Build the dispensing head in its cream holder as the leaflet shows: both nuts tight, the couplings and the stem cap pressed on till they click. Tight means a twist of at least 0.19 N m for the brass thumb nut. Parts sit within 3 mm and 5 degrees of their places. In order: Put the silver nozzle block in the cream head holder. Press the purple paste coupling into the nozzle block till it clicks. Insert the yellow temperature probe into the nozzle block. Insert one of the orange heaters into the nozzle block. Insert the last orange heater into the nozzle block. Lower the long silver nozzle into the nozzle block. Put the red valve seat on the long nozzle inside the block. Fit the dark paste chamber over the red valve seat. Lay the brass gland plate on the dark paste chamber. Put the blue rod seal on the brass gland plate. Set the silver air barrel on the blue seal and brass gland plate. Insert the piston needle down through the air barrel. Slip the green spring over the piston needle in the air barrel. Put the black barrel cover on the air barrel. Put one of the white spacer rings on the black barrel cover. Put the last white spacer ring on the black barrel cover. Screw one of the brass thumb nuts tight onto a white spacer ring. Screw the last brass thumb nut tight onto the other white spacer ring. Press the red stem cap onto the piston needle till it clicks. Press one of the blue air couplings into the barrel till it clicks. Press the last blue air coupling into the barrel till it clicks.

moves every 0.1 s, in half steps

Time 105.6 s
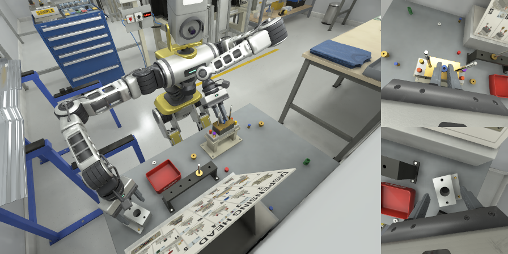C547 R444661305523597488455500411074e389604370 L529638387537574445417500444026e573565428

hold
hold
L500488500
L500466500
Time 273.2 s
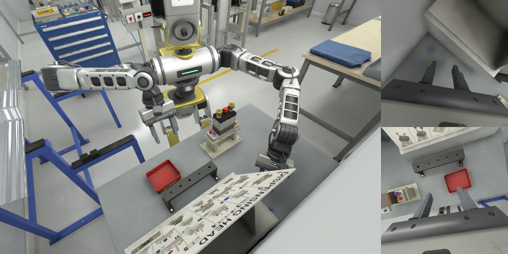C547 R473624355518594472416500446060e391574379 L559661324481591463411500546038e592605413

R524500497498494501500 L533500517500494500500 B500500487
R522500497500494500500 L530500514500494500500 B500500490
R520500498499494498500 L523502514500494500500 B500500493
R516500497 L521500512 B500500495
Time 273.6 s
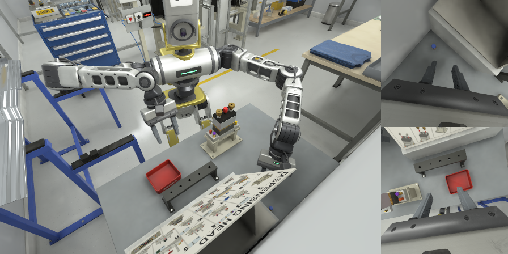C547 R474624355519594471416500445060e392572379 L561661325481591462411500545038e595604413

R510500499500498500500 L516500510500498500500
R508500499500498500500 L513500506e508494506
R506500500500498500500 L508500506500498500500e504494505
R506500498500498500500 L506500505e503492503
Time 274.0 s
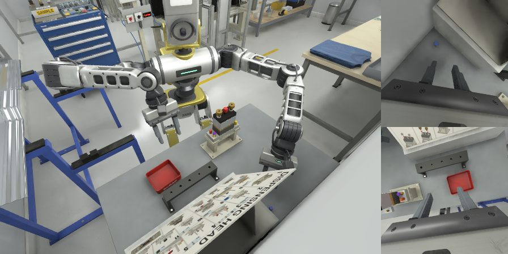C547 R476624355519594472417500444060e393571379 L563661326482591462410500544038e596603415

Le503500501
hold
hold
hold
hold
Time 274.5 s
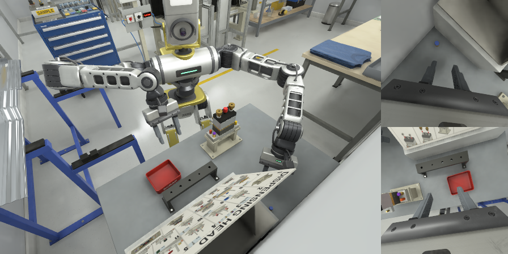C547 R476624355519594472417500444060e394570379 L564661326482591462410500544038e597603415

L498504482
L498510461
L497518438
L497522425
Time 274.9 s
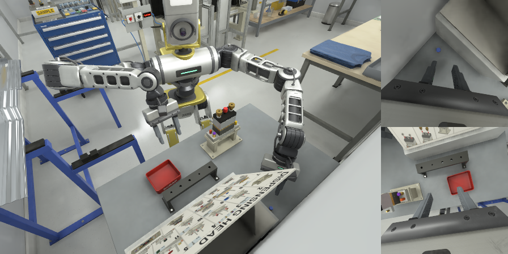C547 R476624355519594472417500444060e394570379 L564663319481591462410500544038e591606409

L496518434
L498512454
L501504477
L499502492
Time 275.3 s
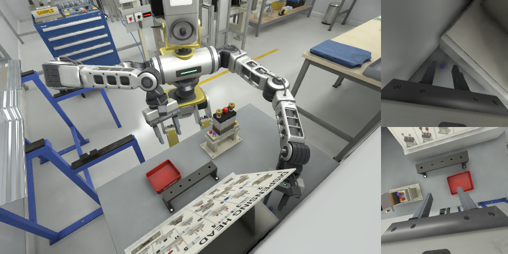C547 R476624355519594472417500444060e394570379 L563666308481591462410500544038e579609401

hold
hold
L504520501
L507538502
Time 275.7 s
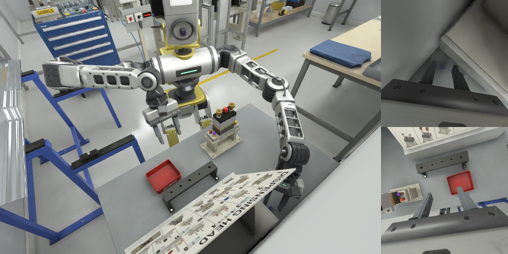C547 R476624355519594472417500444060e394570379 L563667308482591462410500544038e579610401

L504544501
L503536501
L500522500501498502500
hold
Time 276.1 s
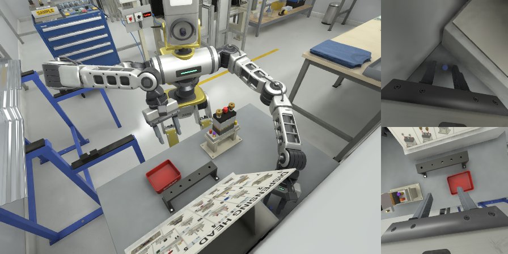C547 R476624355519594472417500444060e394570379 L564675308481591462410500544038e577614401

L500500500500500500500
hold
L502498499500500500462
hold
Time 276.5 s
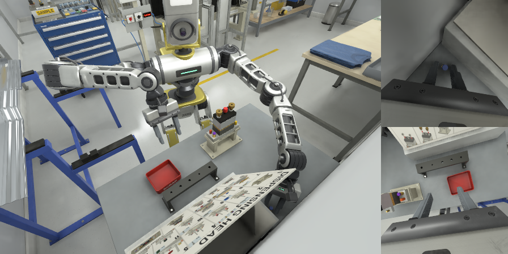C547 R476624355519594472417500444060e394570379 L564675308481591462410500544015e577614400

L500500500
hold
L501498502
L505480509500496500500
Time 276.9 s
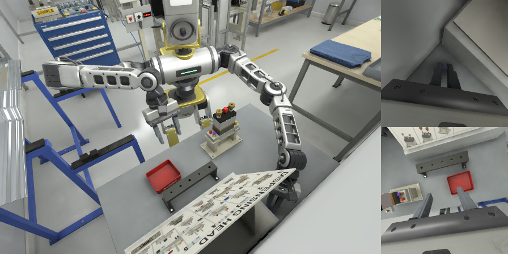C547 R476624355519594472417500444060e394570379 L564675309481591462410499544013e578614401

L511458522500492500500
L518450545500486500500
L521450567500480500500
L508446577500476500500
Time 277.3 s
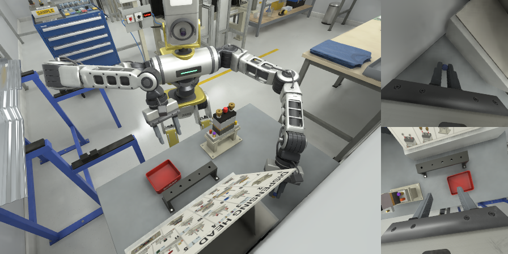C547 R476624355519594472417500444060e394570379 L568664319486590459405500532013e591606409

L489438579502474499500
L472432576503474501500
L459430570503476501500
L454430565502476499500e512448524
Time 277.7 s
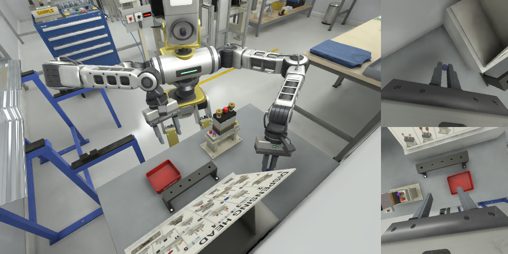C547 R476624355519594472417500444060e394570379 L561649335494590458401500514013e600596420

L451430564502476499500e503448516
L450430566500478500500
L450430566500478500500
L451428564503476501500
